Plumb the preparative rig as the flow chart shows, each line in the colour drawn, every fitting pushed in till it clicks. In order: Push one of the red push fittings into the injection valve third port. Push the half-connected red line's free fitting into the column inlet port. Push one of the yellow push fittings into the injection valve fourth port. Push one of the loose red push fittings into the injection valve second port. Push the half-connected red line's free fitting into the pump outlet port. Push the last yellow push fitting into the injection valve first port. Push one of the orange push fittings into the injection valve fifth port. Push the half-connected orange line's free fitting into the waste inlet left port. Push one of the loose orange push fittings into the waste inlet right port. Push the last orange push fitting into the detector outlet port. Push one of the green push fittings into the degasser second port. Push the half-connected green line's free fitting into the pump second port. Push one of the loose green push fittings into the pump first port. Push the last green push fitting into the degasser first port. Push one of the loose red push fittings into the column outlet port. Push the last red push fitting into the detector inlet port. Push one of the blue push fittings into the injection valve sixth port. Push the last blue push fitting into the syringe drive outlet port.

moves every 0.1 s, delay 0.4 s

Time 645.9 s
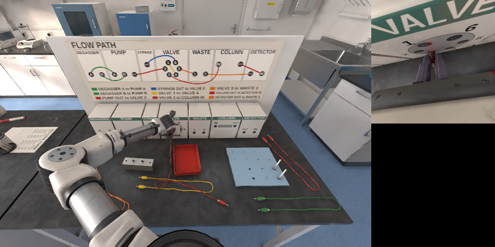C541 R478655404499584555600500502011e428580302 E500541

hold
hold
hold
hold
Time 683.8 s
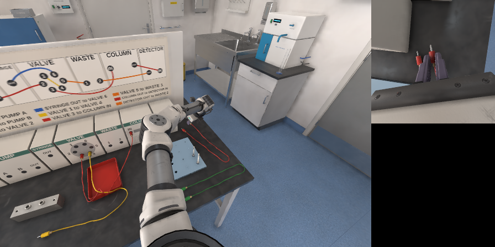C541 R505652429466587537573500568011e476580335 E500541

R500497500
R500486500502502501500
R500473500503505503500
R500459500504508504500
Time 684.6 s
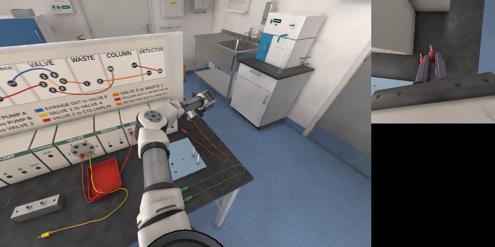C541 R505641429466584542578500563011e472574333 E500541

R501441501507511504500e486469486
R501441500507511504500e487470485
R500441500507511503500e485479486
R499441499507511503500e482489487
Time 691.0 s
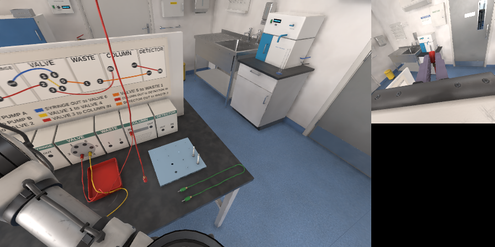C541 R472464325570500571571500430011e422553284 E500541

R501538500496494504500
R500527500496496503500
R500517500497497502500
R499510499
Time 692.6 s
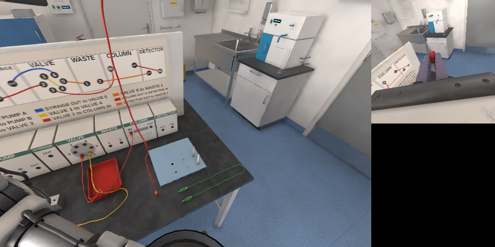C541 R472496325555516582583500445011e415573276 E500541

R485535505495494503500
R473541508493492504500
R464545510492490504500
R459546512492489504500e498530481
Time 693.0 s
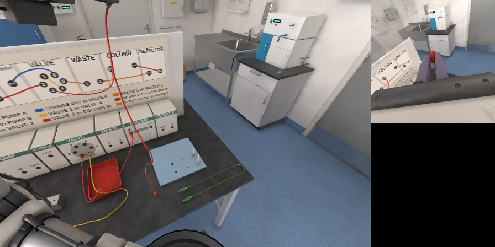C541 R471503325551519584586500448011e414578274 E500541

R459547512492490504500e499531479
R459547512491490504500
R459548511491489503500
R460547510491489503500
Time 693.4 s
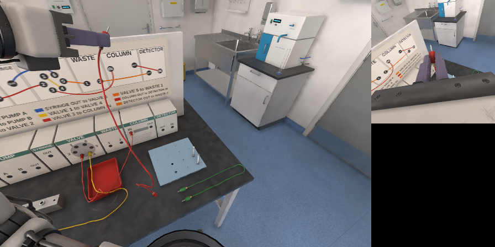C541 R458521329538530587592500460011e412590267 E500541

R461548508491489503500e503524475
R462548507491489502500e502520467
R462548505491490502500e504521473
R463549505491490501500e507523483
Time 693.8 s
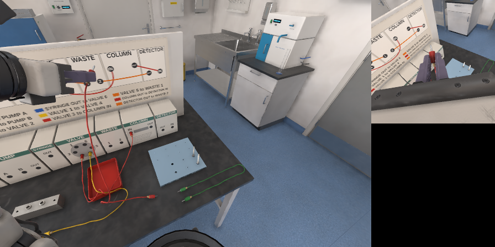C541 R441541334524542587596500473011e414603261 E500541

R464550506491489501500
R464550505491489501500
R464549505491490501500
R464549506491490500500
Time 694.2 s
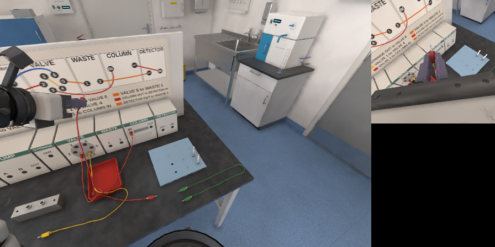C541 R426561337511553584599500487011e415612250 E500541

R463549506491489500500e509517494
R463549506491489500500e508514493
R463549505491490500500e507512495
R464549506491490499500e507512498
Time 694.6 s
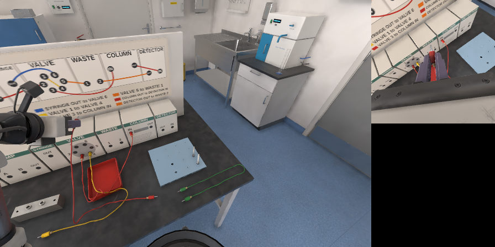C541 R411581339499563577600500502011e420621247 E500541

R465549506492489499500e506510500
R466549508492489499500
R466550509492489498500
R468549513492490498500
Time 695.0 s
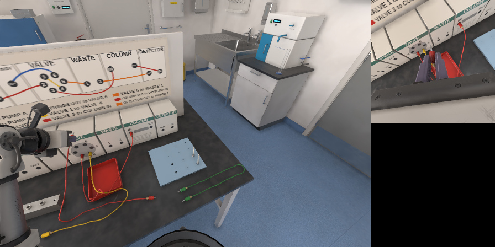C541 R396602341489573568599500516011e423627246 E500541

R469548515492490498500
R472545517492490498500e499497514
R475541517493491498500e498495515
R481535517496494498500e501499517
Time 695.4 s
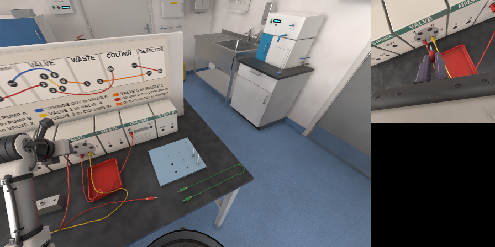C541 R382622345482581557595500531011e425630248 E500541

R486529516498497499500e504504517
R492522515
R495515512
R497507506
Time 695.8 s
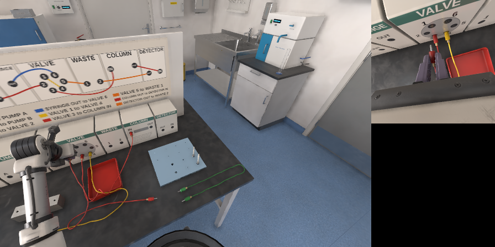C541 R372640351479586546591500541011e425630254 E500541

R499502502
hold
hold
hold
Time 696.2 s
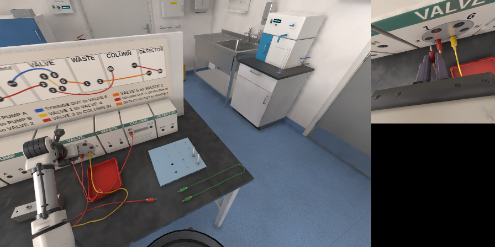C541 R369647356479587545591500542011e426631258 E500541

hold
Re495494494
Re488484486
Re483475481
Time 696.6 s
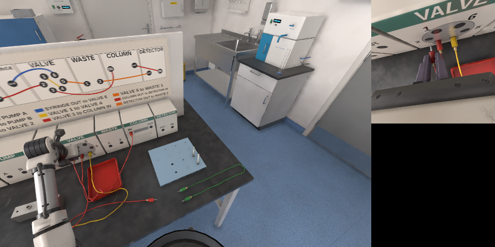C541 R369647356479586545591500542011e426631258 E500541

Re482471480
R500500500e483468481
Re484466483
Re485463485
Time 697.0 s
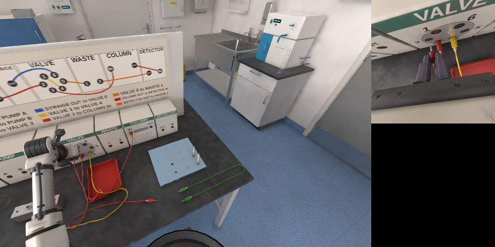C541 R369647356478586545591501542011e422625254 E500541

Re486461487
Re488460490
Re490458492
Re491455497
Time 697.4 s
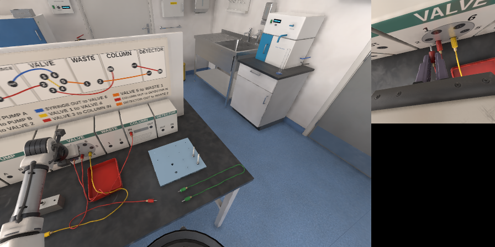C541 R369647356478586545591500542011e415612247 E500541

Re493455500
Re496457501
Re498463503
hold
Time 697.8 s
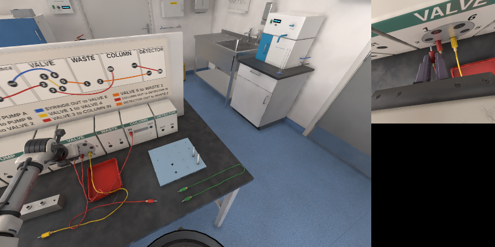C541 R369647356478586545591500542011e411594244 E500541

hold
hold
R500500500
hold
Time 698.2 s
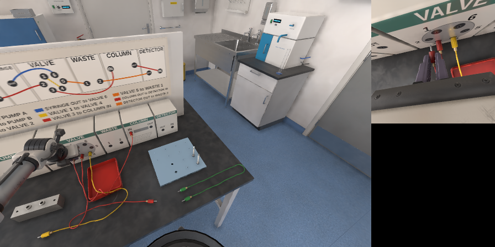C541 R369647356478586546591500542011e410580245 E500541

R500500500500499500500
hold
hold
hold
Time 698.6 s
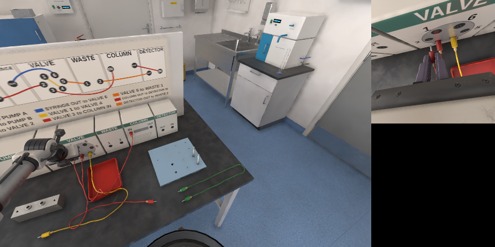C541 R369647356479586545591500542011e410580245 E500541

hold
R499500502
R497500505
R496501507
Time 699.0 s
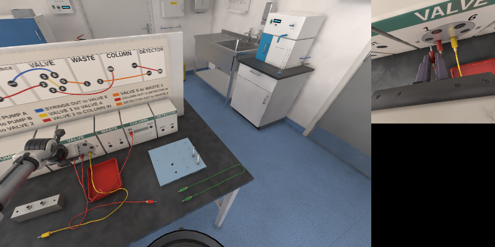C541 R369647356478586545590500543011e410580245 E500541

R496501508e500499509
R497500508e500498509
R497499507
R496500507
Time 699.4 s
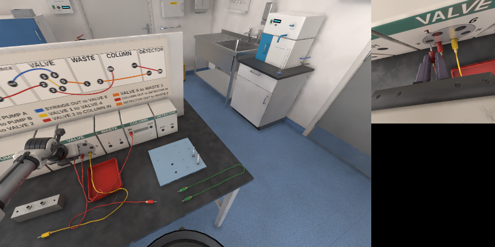C541 R368647358478586545590500543011e410581247 E500541

R496500509
R495500509
R495500510
R496500509
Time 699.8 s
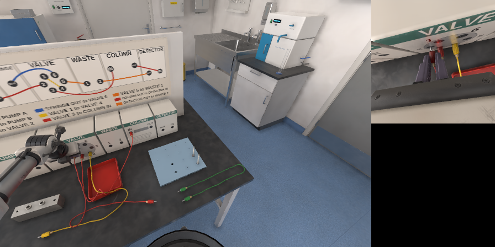C541 R367647360479587545590500543011e410580250 E500541

R497500506
R498500503
R499500500
R500500500
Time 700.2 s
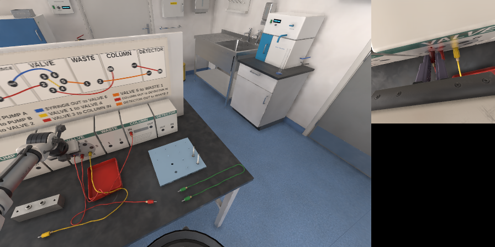C541 R366647362479587544590500543011e410581253 E500541

hold
hold
hold
hold
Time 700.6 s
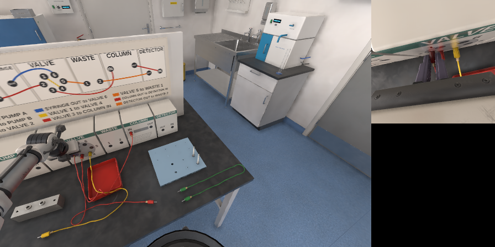C541 R366647362479587545590500543011e410581251 E500541

hold
hold
hold
hold
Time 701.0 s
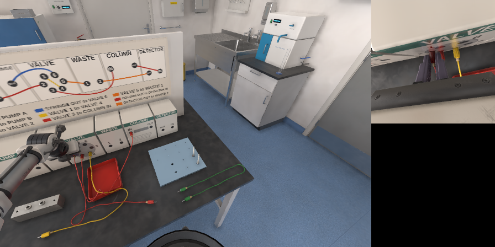C541 R366647362478587545590500543011e410581252 E500541

hold
hold
hold
hold
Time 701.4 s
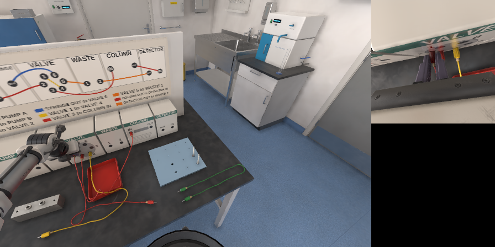C541 R366647362478587545590500543011e410581252 E500541

hold
hold
hold
hold
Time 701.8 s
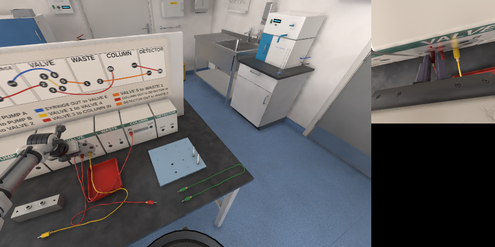C541 R366647362478587545590500543011e410581252 E500541

hold
hold
hold
hold
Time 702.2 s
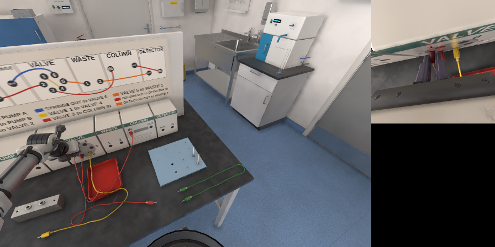C541 R366647362478587545590500543011e410581251 E500541

hold
hold
hold
R500500500500500500515
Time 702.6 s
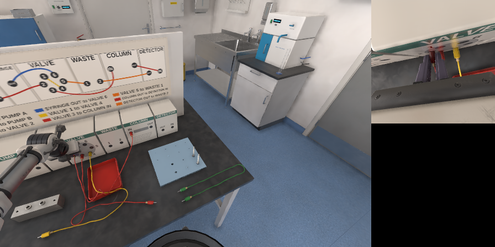C541 R366647362478587545590500543011e410581251 E500541

hold
hold
hold
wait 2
R501495497
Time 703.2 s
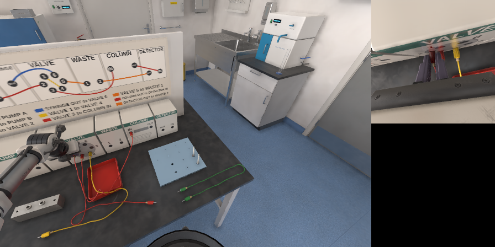C541 R366647362478587545590500543023e410581252 E500541

R504486492
R507479485500503500500e500485481
R511480477500507500500
R517487474500513500500
R524494476500517500500
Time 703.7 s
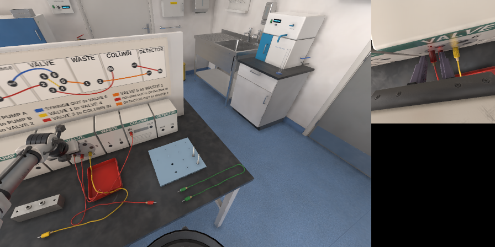C541 R367644360478587545590500543026e410580250 E500541

R528499480500519500500
R531501482500520499500
R532501484500520499500e503506478
R533501485500520499500e503504481
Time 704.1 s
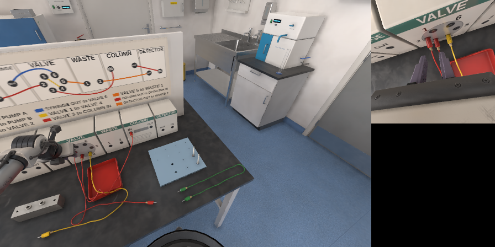C541 R374639351485586548596501528026e410577237 E500541

R533501486500520500500e503504484
R534501486500521500500
R533500486500521500500
R533500486500520499500
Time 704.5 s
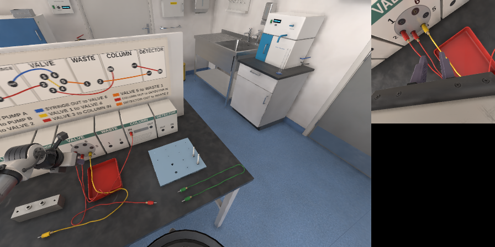C541 R387639344499586550600500501026e412580228 E500541

R533501486500520499500e503505490
R533501486499520500500
R533501486499520500500
R533501486500520499500
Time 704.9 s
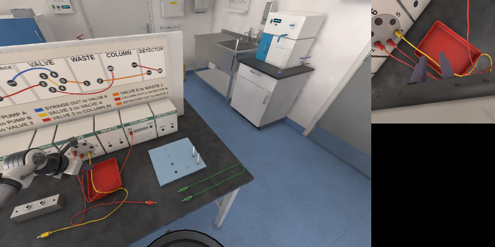C541 R400639338514586549596500472026e413583222 E500541

R532500486500520499500
R533500486500520500500e501501497
R534501486500520500500
R533502485500520500500
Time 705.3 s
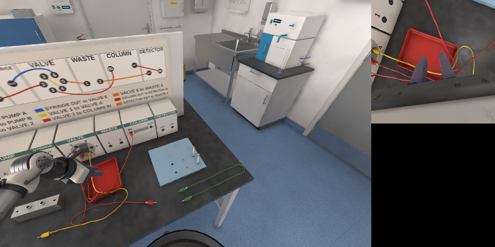C541 R414639333527586542584500446026e415585219 E500541

R533501486500520500500
R533501486499520500500e500502501
R534502486499520499500e499500504
R533504486500520499500e499502504
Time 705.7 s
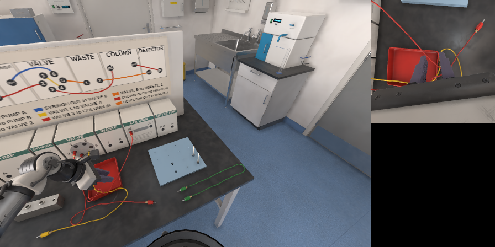C541 R428638327537586534566501425026e415586217 E500541

R532509486500520500500e499507505
R531511487500520500500e498505508
R529517488500520500500
R525523489499520500500
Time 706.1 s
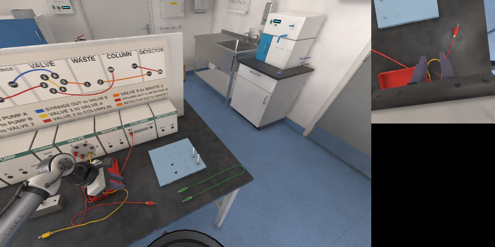C541 R441641321546586521542500409026e415588218 E500541

R521524491499518500500
R515524493500516500500
R509518495500511500500
R504509498500505500500
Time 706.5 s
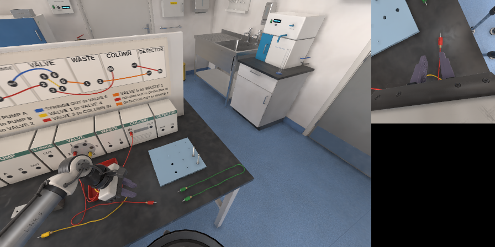C541 R453647316550587508515500401026e414591222 E500541

hold
hold
R504508501
R508516501e500505503
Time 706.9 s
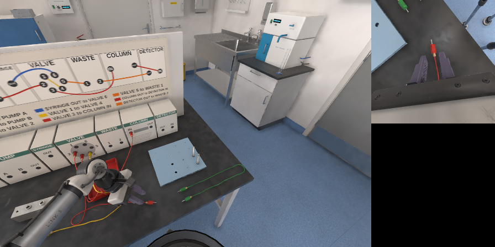C541 R458654314550586499498500400026e414595226 E500541

R511521501
R510520500
R509516500
R506511500
hold
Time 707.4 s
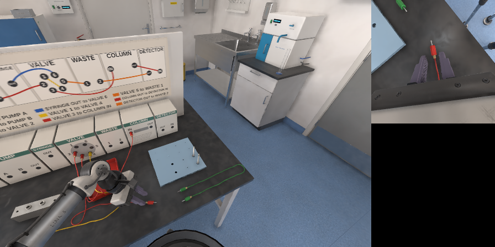C541 R460659314550586499498500400026e414597227 E500541

R501502501
hold
R500500500
R500500500500500500474
